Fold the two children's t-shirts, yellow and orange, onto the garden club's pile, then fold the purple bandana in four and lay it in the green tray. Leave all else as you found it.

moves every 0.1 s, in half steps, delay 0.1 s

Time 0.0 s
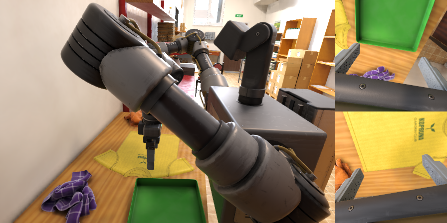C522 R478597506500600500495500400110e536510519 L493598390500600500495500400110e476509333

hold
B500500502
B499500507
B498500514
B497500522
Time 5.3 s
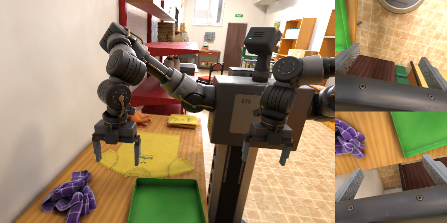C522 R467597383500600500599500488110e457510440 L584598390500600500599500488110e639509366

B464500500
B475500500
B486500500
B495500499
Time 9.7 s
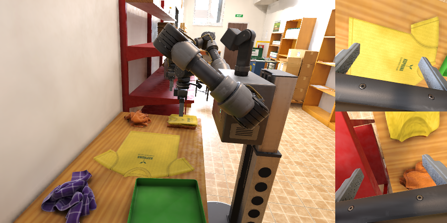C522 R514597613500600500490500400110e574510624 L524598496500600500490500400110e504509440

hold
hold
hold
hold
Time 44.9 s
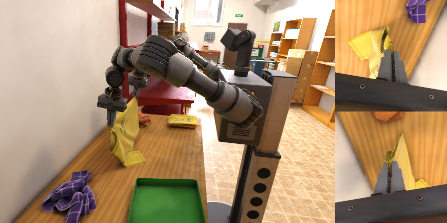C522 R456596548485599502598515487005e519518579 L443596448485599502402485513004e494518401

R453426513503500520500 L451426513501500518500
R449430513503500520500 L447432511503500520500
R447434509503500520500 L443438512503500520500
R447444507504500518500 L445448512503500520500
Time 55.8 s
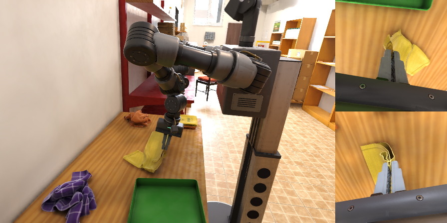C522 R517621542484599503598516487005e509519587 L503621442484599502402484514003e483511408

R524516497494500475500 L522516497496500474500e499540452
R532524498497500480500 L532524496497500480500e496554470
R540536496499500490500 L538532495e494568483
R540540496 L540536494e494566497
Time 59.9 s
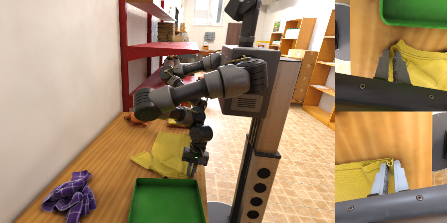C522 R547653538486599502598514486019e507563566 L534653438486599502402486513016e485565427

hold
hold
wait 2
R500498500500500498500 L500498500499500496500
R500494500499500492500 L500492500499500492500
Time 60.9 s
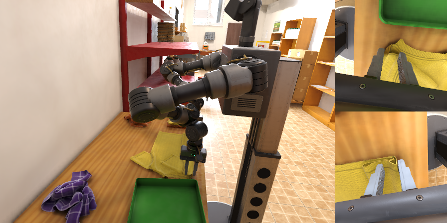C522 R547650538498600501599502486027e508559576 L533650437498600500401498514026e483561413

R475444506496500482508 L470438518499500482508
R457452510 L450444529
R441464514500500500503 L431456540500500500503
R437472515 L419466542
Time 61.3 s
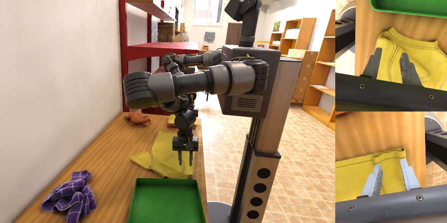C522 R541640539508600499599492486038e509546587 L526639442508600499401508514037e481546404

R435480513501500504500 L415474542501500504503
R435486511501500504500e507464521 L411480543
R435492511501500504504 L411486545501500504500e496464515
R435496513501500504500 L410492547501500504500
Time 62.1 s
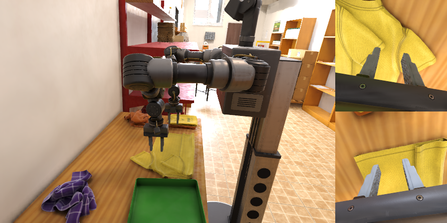C522 R516636544504600499599496486042e513535596 L492634459504600499401504514040e480532408

R443498510501502504505 L418508546e496500543
R453500509501502504500 L427510543501500504500e496504543
R463500507501500504500 L440510535501500504500e497506537
R473500506500500502497 L457506524e498502527
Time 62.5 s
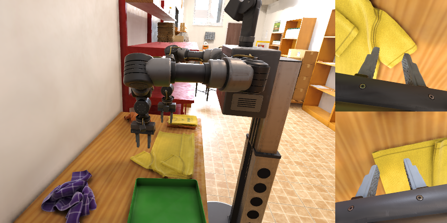C522 R506636546501600499599499486047e513534597 L476635468502600499401502514043e479532416

R484500502500500502500 L475504512e498502514
L489502506
hold
R500500500
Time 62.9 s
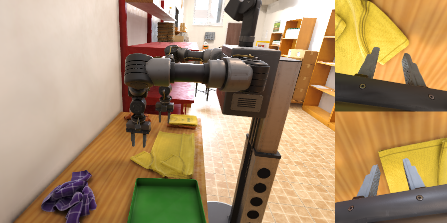C522 R503636546500600500599500486044e513533596 L471636470501600500401501514043e479533420

hold
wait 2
R496510499500500500503 L498510500
R494526499500500500494 L494524501500500500495
R492548497 L488546504
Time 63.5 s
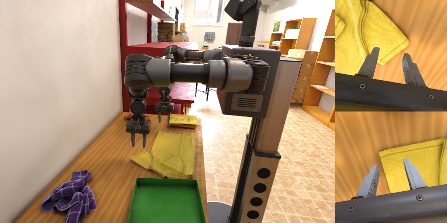C522 R502637546500600500599500486047e513534596 L471637471500600500401500514043e479534420

R490564497500500500488e494544485 L482560504500500500495
R488566498e493544481 L482564504
R490556497 L484554502
R495540497 L492540499
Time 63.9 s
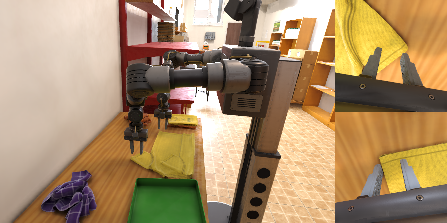C522 R500649546500600500599499486035e512541594 L468649471501600500401501514036e480542423

R500526500 L498526498
R500518500 L500518500
R500516500 L500518500
R500514500 L500516500
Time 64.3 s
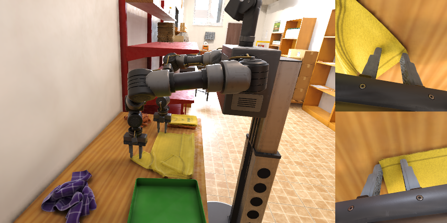C522 R500654545500600500599500486035e512546592 L467654471501600500401501514036e480546425

R498512502 L500512500
L500508500
R500504500500500500497
R500504500500500500496
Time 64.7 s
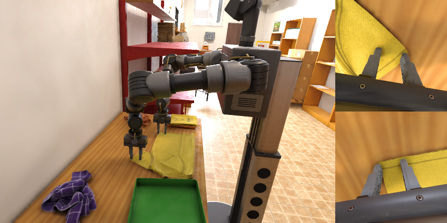C522 R500656546500600500599500486035e512548592 L467656471500600500401500514036e481548425

R500504500500500500490
R500504502500500500505
R500504502500500500509
hold
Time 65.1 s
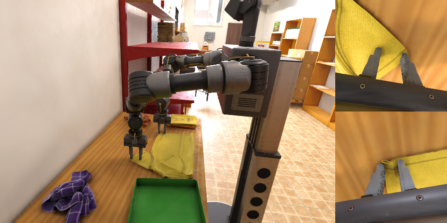C522 R500656545500600499599500486025e512548592 L467656471500600500401500514036e481548425

hold
hold
hold
R500504500500500500492 L500504500500500500490
R500502500 L500502500500500500490
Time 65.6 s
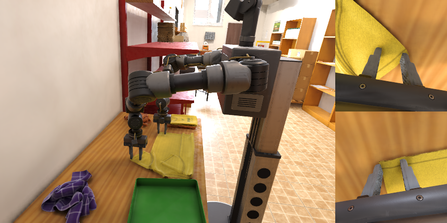C522 R500656546500600499599500486028e512548592 L467656471500600500401500514036e480548425

R500502500 L500502500500498500490
L500502500500498500503
hold
hold
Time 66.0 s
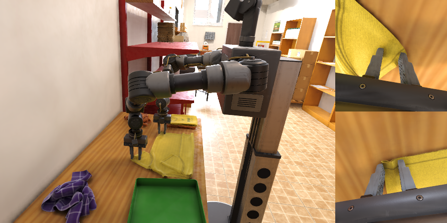C522 R500656546500600499599499486026e512548592 L467656471500600500401500513029e480548425

R500502500500500500495 L502502500500500500492
hold
hold
hold
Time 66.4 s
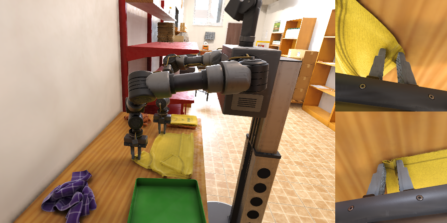C522 R500656545501600499599499486021e512548592 L467656471499600500401499513022e480548425

R500502500500500502494 L500504498500500498495
hold
hold
hold
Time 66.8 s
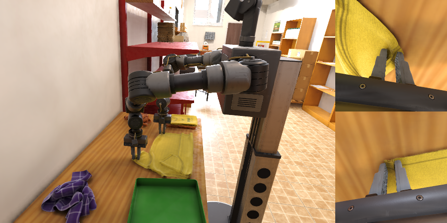C522 R500656545500600500599500486015e512548592 L467656471500600500401500513017e480548425

R500502500500500500495 L500502500500500500493
hold
hold
hold
R500502500500500500496 L500502498500500500497
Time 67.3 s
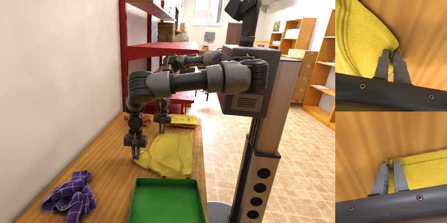C522 R500656545500600500599500486011e512548592 L467656471500600500401500513010e480548425

hold
L500504498500500500495
hold
hold
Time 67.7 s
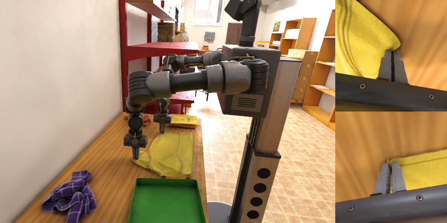C522 R500656545500600500599500486006e512548592 L467656471500600500401500514003e480548425

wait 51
R500498502 L502494498
R500494502 L506484497
R500486502 L510466499
R502478502 L514452500e495462491
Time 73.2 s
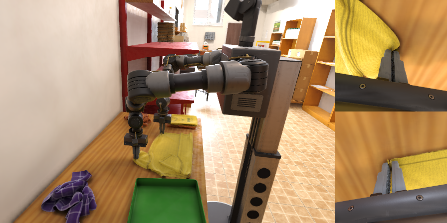C522 R500655546500600500599500486006e512548592 L468654471500600500401500513003e480547424

R504472499 L520442497e494452489
R506472499 L528440496
R508474499 L534440495
R510476499 L540444494
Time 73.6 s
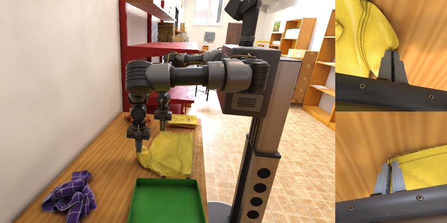C522 R501650546500600499599500486006e512544594 L472643471500600500401499513003e479539421

R512478496 L546450494
R512482496 L552458495
R514486498 L556462494
R516488500 L559466492
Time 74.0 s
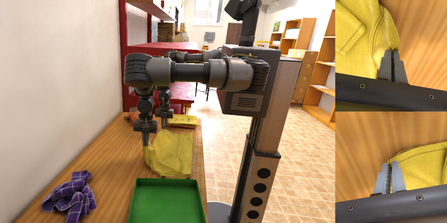C522 R503646545500600499599500486006e512541594 L481633470500600500401500513003e479533418

R518490499 L561470489e502478498
R518492498 L565480487e500480498
R520498497 L567492489
R522502497 L565506491
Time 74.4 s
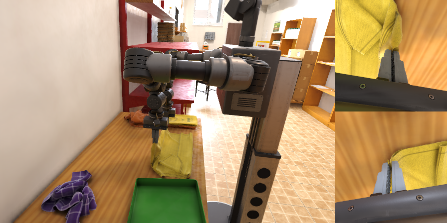C522 R506644545499600500599500486006e513540595 L493628467500600500401499513003e479528417

R520510497 L564522493
R518512498 L557532492
R518514498 L553542493
R516514498 L551544493
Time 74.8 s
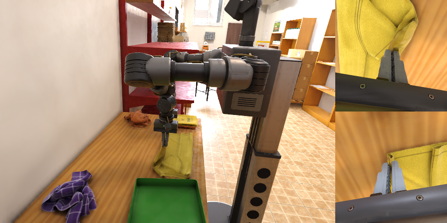C522 R510646544500600500599500486006e513542595 L505633466500600500401500513003e479532420

R516514498e497506496 L551546491
R516516498e497508494 L551546491
R514514498e499512496 L551544491
R514514498 L550542493
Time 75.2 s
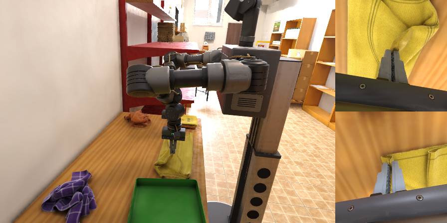C522 R513649544500600500599500486006e513544595 L515642464500600500401500513003e480542423

R514512498 L544540496
R512512498 L536536495
R508510499 L526526496
R506508499 L518518498
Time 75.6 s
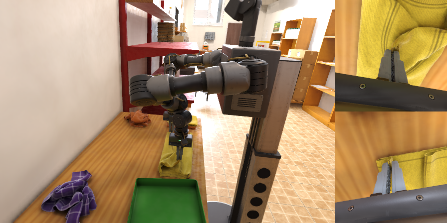C522 R515651544500600500599500486006e513547594 L523649463500600500401500513003e481552428

L510510499
hold
hold
hold
L496492501e497484505
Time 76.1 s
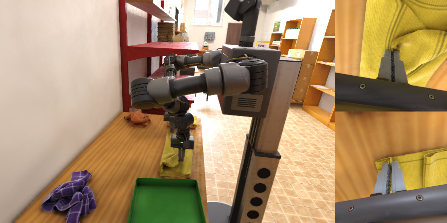C522 R516652544500600500599500486006e513548594 L525651463500600500401500514003e482555429

R498500500 L492484501e494476503
R498498500 L486476502
R496496501 L480476503
L472480504
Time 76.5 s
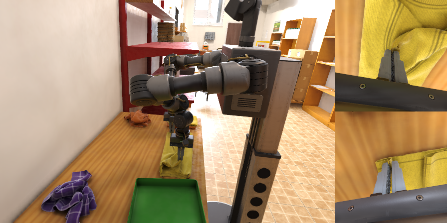C522 R516652544500600500599500486006e513548594 L524648463500600500401500513003e481551429

L466486505
L466494505
L471502506
R502502500 L486514502
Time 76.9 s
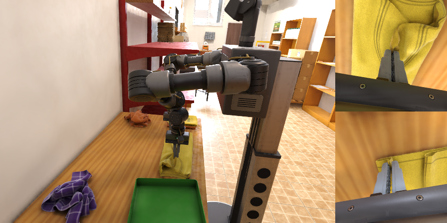C522 R515652544500600500599500486006e513547594 L518645464500600500401500514003e480547426

R504504499 L504522499
R504504499 L516524498
R504502499500500500521 L516520498500500500523
L510512499
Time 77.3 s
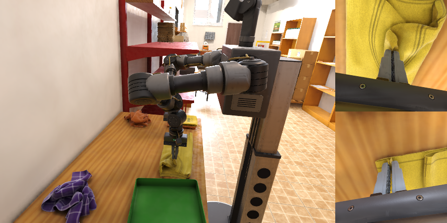C522 R516652544500600500599500486006e513548594 L517649464500600500401500514003e481550425

hold
R500500500
hold
hold
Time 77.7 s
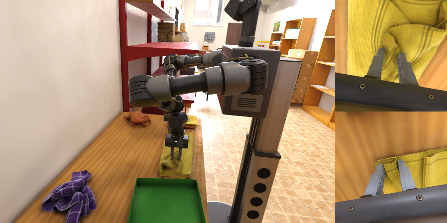C522 R516652544500600500599500486027e513548594 L518651464500600500401500513026e481552425

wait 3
R500500500
hold
R500494500 L500494500
R500480502 L500486500
R500458502500500500505 L500468500500500500505
R500436502 L502448500
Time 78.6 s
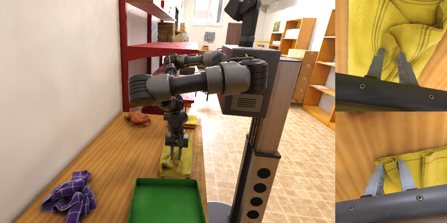C522 R516650544500600499599500486027e513547595 L518649464500600500401500513026e481551425

R498428500 L493434493
R494426499e496434501 L475428483e490420475
R492438499 L454432474500500500503e493422447
R488454498 L437446466e498436428
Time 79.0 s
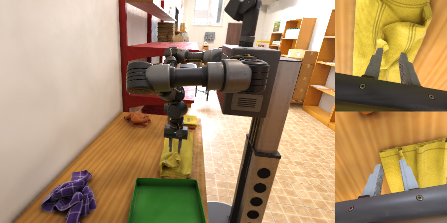C522 R515636544499600499599501486032e513536596 L515636462500600500401500514034e479540424

R486470498502500498505 L426462460e504456415
R482476499 L419472459e508462414
R482482499500500500500 L417478457500500500504
R482486501 L419482457
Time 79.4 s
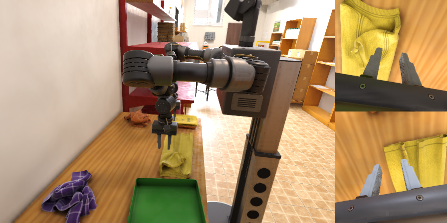C522 R512630544500600500599500486037e513529595 L501629455500600500401500514038e480530408

R486492500500500500503 L421486458
R486494500 L428490464
R488498500 L442494472
R490500501 L459498482
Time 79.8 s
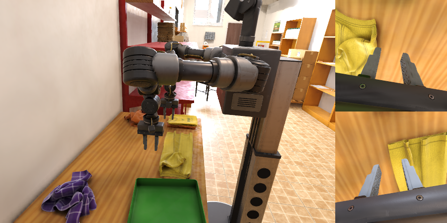C522 R509628544500600500599500486040e513527595 L486626447500600500401500514038e483526395

L476500489500500500505
R498500502
L498500498
hold
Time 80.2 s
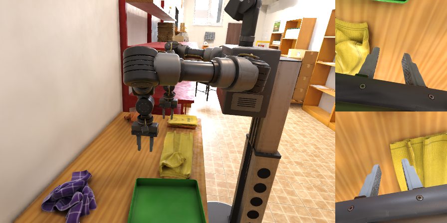C522 R508629544500600500599500486040e513527595 L482626445501600500401500514043e484526392

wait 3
L500500500500500500503
B499500501
B495500510
L502498500500500500495 B487500527
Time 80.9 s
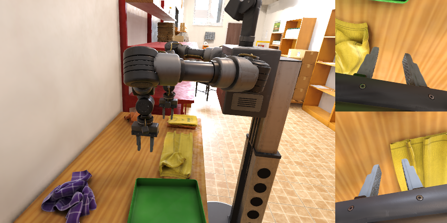C522 R508629544500600500599500487040e513527595 L482626445500600500401500513046e484526392

R503498495 L504498497 B479499545
L507496493 B475499556
R505494493 B474499557
R500498498 L502500498 B476499551
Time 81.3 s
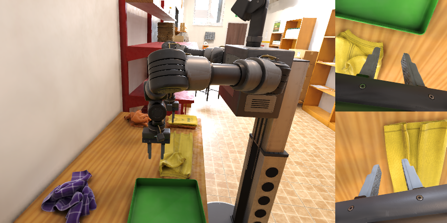C522 R510628529500600500600500500040e508527583 L497626428500600500400500500041e502526379

B483499537
B492500517
R497504506 L493500507
L493502505
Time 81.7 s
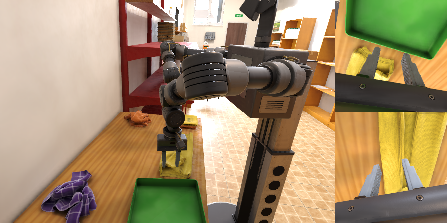C522 R512628520500600500600500509040e504527571 L509626418500600501400500491041e522526367

hold
hold
hold
hold
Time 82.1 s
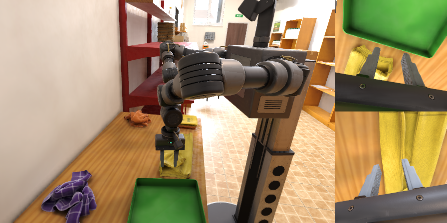C522 R512629521500600500600500509040e505527572 L508626418500600500400500491041e522526368

hold
hold
hold
hold
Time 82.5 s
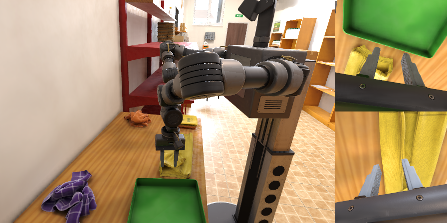C522 R512629521500600500600500509040e505527572 L508626418500600500400500491041e522526368

R504502501500494500500 L498498500
R505504505500488500500 L492498503500502500505
R510508511500480500500 L485498506500504500500
R514508514500472500500 L481496507500506500504
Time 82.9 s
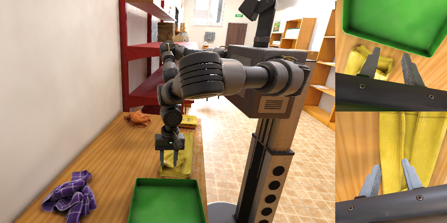C522 R512629521500600500599500514040e505528572 L507626419500600500400500492042e521526368

R521510517500466500500 L477494507500506500500
R523512517500464500500 L475494510500506500500
R523512517500462500500 L473494510500506500500
R519512520500462500500 L473494510500506500504
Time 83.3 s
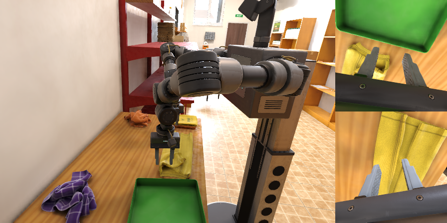C522 R516631524500600500593500536040e505529574 L502625420500600500400500496045e520525370

R519510520500462500500 L473494510500506502500
R521512517500462500500 L473496510500508502506
R523512517500460500500e501506508 L475496510500508500500
R521514517500462500500 L475496510500506500500
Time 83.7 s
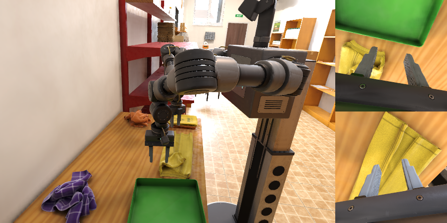C522 R520633528500600500581500559040e506532577 L497624422500600501400500501051e519525373

R519512520500462500500 L475496510500506500500
R521514519500462500500 L473494510500506500504
R523512519500462500500 L473494510500506500500
R523514519500462500500 L473494510500506502500
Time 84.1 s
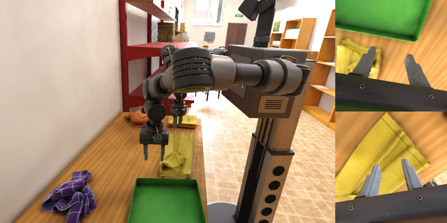C522 R524636531500600500562500578040e507534580 L492623424501600500400501505055e517524376

R523512519500462500500 L475496510500508502500
R523512521500462500503 L473496510500508502504
R523512521500462500500 L473494510500506500500
R521514519500462500500 L473494512500506500500
